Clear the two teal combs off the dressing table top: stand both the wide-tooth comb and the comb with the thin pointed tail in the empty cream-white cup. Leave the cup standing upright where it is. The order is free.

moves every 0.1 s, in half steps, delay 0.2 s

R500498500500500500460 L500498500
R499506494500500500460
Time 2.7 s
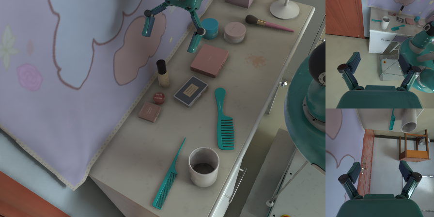C557 R486622369461568437589509455096e570562375 L583619241437558552553482583096e662576268

R498520484502500500460
R495544468504502497500
R493566452507502495460
R491580441509500493460
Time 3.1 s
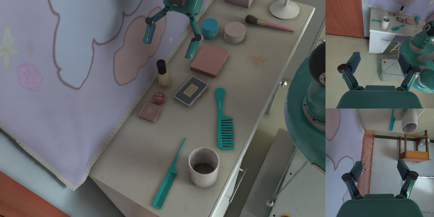C557 R485625367461568438589509455083e570562375 L583619241437558552553482583096e662576268

R491586439509500493466
R493588438507500491500
R495588440507500491500
R495586440509498491500
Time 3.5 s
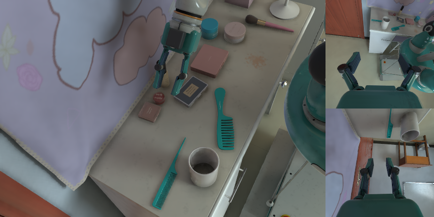C557 R483645353466575443589506455029e564564381 L583619241437558552553482583096e662576268

R496584442509498491500
R497576448509498491500
R500568456507498491500
R501554465505500493500
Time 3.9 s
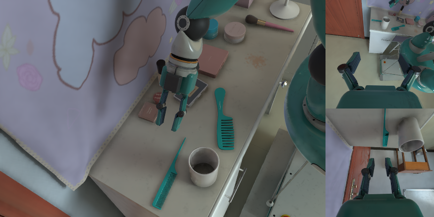C557 R482664341472581447590503457029e550568382 L583619241437558552553482583096e662576268

R501538476503500495500
R500522484504500497500
R499510492502500498500
hold
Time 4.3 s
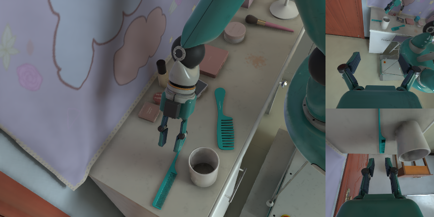C557 R482673335476583450590500457029e542571380 L583619241437558552553482583096e662576268

hold
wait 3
R502496500
hold
hold
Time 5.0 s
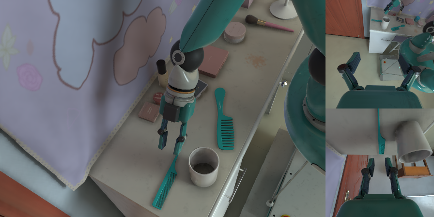C557 R482674334477584450590500457029e541571380 L583619241437558552553482583096e662576268

R500496502
hold
R500500502
R500516500
R500536500
R500554502
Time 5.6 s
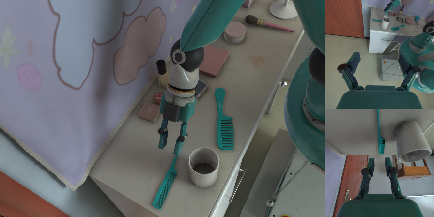C557 R482674334476583450590500457029e541572379 L583619241437558552553482583096e662576268

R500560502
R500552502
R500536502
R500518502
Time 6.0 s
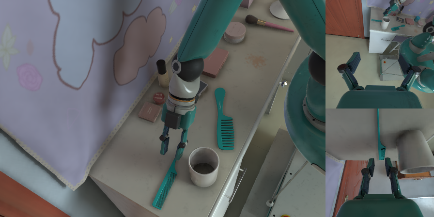C557 R483685335477584450590500457029e532577378 L583619241437558552553482583096e662576268

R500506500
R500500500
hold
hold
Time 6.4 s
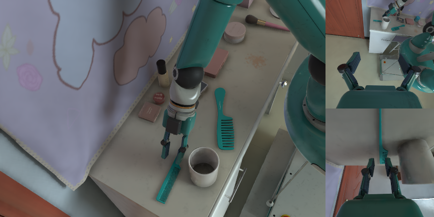C557 R482690335477584450590500457029e529579378 L583619241437558552553482583096e662576268

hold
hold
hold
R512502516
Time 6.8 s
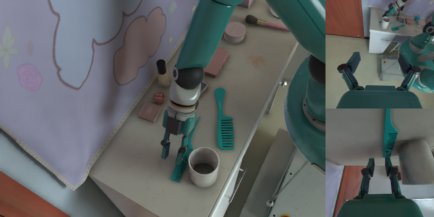C557 R482690335477584450590500457029e529579378 L583619241437558552553482583096e662576268

R525508533
R533514546502498500500
R535518547
R528520538502500500500
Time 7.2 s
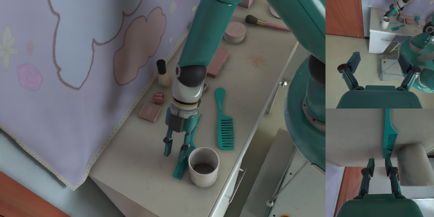C557 R486691339477584450590500457029e530578380 L583619241437558552553482583096e662576268

R518522524
R510518511
R505514505
hold
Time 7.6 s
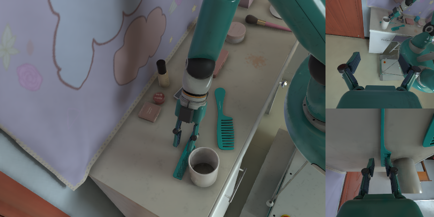C557 R491696346477584451591500458029e529580383 L583619241437558552553482583096e662576268

R500506502502500498471
hold
hold
hold
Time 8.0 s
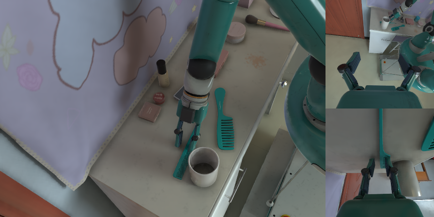C557 R491696346477584451591499458029e529580383 L583619241437558552553482583096e662576268

hold
hold
hold
hold
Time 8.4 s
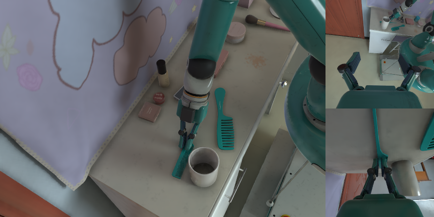C557 R491696346478584451591499458000e529580383 L583619241437558552553482583096e662576268

hold
R498504500502500500500
hold
hold
R500496502
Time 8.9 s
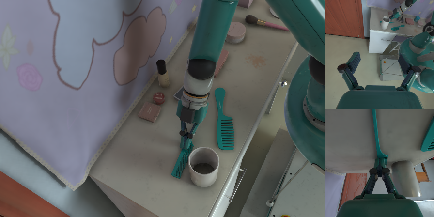C557 R491696346477584451591500458000e529580383 L584619241437558552553482583096e662576268

R501486506502500500523
R507480517502498500500
R514478528 L502496502
R515482536500498500500
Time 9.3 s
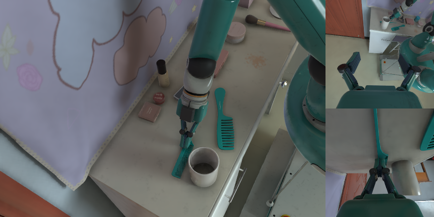C557 R492694348478585452591500458001e531578383 L583619241437558552553482583096e662576268

R515488534500498500500
R510494525
R506496511
hold
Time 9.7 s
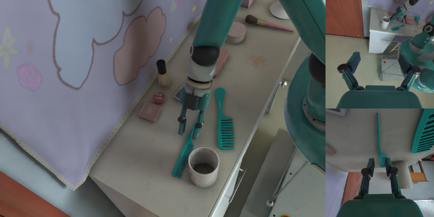C557 R495692354478585452591500459029e535576385 L583619241437558552553482583096e662576268

R502498502
hold
hold
R500506502
R500514502502498500500
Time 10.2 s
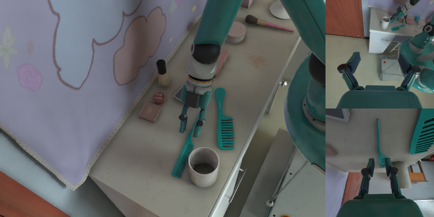C557 R495692355478585452591500459029e535576385 L583619241437558552553482583096e662576268

R500520502
R502520502
R502514502
R500508500
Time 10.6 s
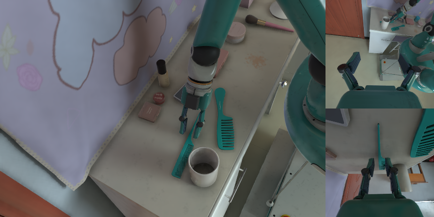C557 R495695355479585452592500460029e532578386 L583619241437558552553482583096e662576268

hold
R500502500
R500502500500500500471
hold
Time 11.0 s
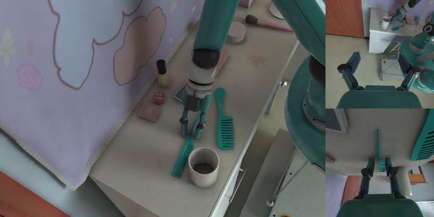C557 R495697355479585452592500460029e531579386 L583619241437558552553482583096e662576268

hold
hold
hold
R496502501
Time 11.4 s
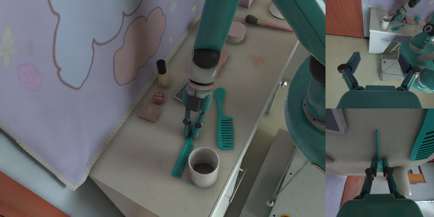C557 R496697355479585452592500460007e531579386 L584619241437558552553482583096e662576268

hold
hold
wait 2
R496486501
R496466501
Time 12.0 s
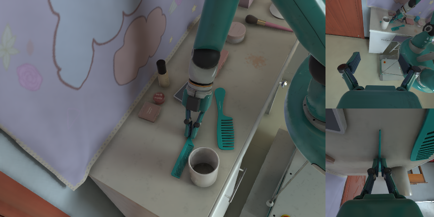C557 R496697355479585452592500460006e531579386 L584619241437558552553482583096e662576268

R494442503503494508500
R491430509508486515500
R486430512513480520500
R484436512515478522500
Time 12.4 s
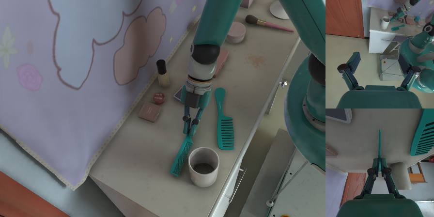C557 R494689356477585453593505463006e540573384 L583619241437558552553482583096e662576268

R484440512518478524500
R486442512520478523500
R485446510520476523500
R487448506519476521500
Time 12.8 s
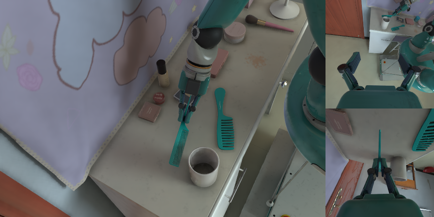C557 R491676358470586459595524480006e553567382 L583619241437558552553482583096e662576268

R488450504519476519500
R492452501521476519500
R494456499521474519500
R493460497521474517500
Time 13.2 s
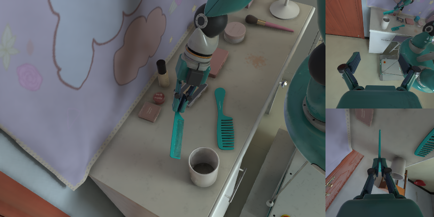C557 R489665360463586466592540501006e563564382 L583619241437558552553482583096e662576268

R495462493521474517500
R497464490520474515500
R498468488520472515500
R498470486520472513500
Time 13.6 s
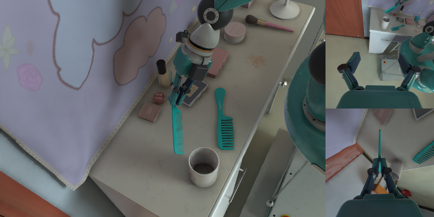C557 R487657358457586472583549525006e570563383 L583619241437558552553482583096e662576268

R497470482520472513500
R497472480520472513500
R499474478520470511500
R501476476520470509500
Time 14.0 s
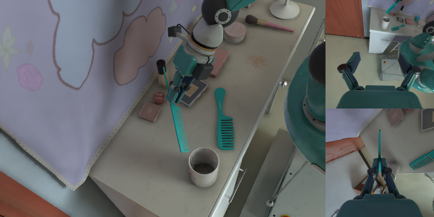C557 R487651355454586476570551549006e573563385 L583619241437558552553482583096e662576268

R500478472522470509500
R502480469522470509500
R501482467522472509500
R501484465523472509500
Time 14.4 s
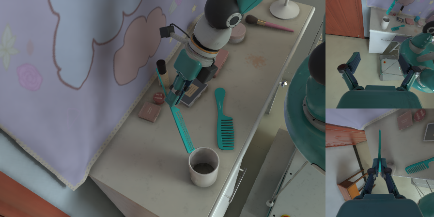C557 R487646349453586479553547571006e573564388 L583619241437558552553482583096e662576268

R503484463523472507500
R503484461523472507500
R504486459525474506500
R506488459527474506500
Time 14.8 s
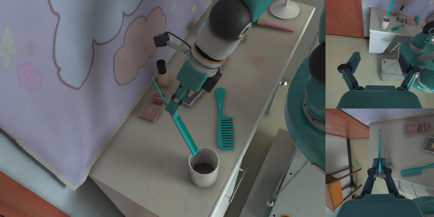C557 R487643342452586484534536587006e568565390 L583619241437558552553482583096e662576268

R506490457527476508500
R508490456527476508500
R508492456527478508500
R508492458527480506500
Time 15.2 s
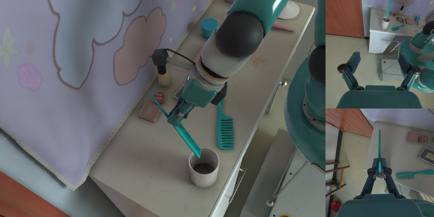C557 R488641333449586492516518597006e561566388 L583619241437558552553482583096e662576268

R507494465521486505500
R504494473517490506500
R504496485511492505500
R503498493
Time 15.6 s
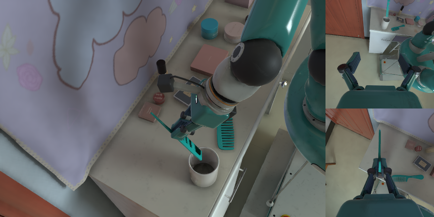C557 R490640325446584501503501600006e555566382 L583619241437558552553482583096e662576268

hold
R500498500500500500500
hold
hold
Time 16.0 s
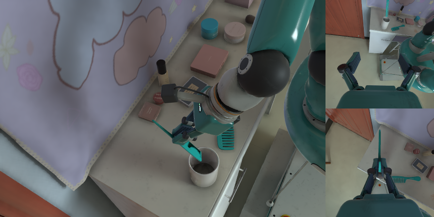C557 R490640323444583502500497600006e554566381 L583619241437558552553482583096e662576268

R502508502
R506524501
R510546501
R514564500
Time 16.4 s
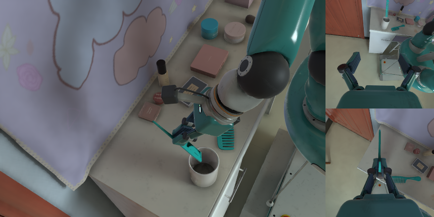C557 R491642323444583503500497600006e554566380 L583619241437558552553482583096e662576268

R516572500
R518570499500500498500
R516562500
R514554500
